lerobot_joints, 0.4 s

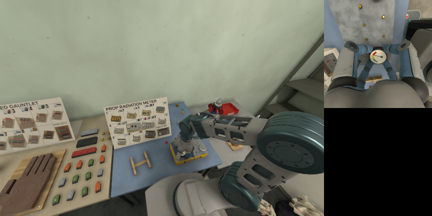R joints 95 -121 -2 135 0 47 -106, 279 -50 89, 0 0 -100, -67 74 0, 47, tips 0 -33 157, 33 0 157, 0 33 158, -33 0 157. Torso joints 591. Base. Camera 20 142 724, 71 -19 -68, -25 -97 0
{"j1.pos": 95.3, "j2.pos": -121.5, "j3.pos": -1.8, "j4.pos": 135.0, "j5.pos": -0.1, "j6.pos": 46.7, "j7.pos": -105.7, "grip.pos": 29, "thumb_x.pos": 0.0, "thumb_y.pos": -32.5, "thumb_z.pos": 157.3, "index_x.pos": 33.3, "index_y.pos": 0.0, "index_z.pos": 156.7, "middle_x.pos": 0.0, "middle_y.pos": 33.3, "middle_z.pos": 157.5, "ring_x.pos": -32.7, "ring_y.pos": 0.0, "ring_z.pos": 157.3, "t1.pos": 590.5, "forward.pos": 0.0, "left.pos": 0.0, "turn_left.pos": 0.0}

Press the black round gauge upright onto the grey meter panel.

{"j1.pos": 95.2, "j2.pos": -121.6, "j3.pos": -1.7, "j4.pos": 135.2, "j5.pos": 0.1, "j6.pos": 46.4, "j7.pos": -105.6, "grip.pos": 29, "thumb_x.pos": 0.0, "thumb_y.pos": -33.1, "thumb_z.pos": 157.3, "index_x.pos": 34.9, "index_y.pos": 0.0, "index_z.pos": 156.7, "middle_x.pos": 0.0, "middle_y.pos": 34.3, "middle_z.pos": 158.1, "ring_x.pos": -34.2, "ring_y.pos": 0.0, "ring_z.pos": 157.3, "t1.pos": 590.5, "forward.pos": 0.0, "left.pos": 0.0, "turn_left.pos": 0.0}
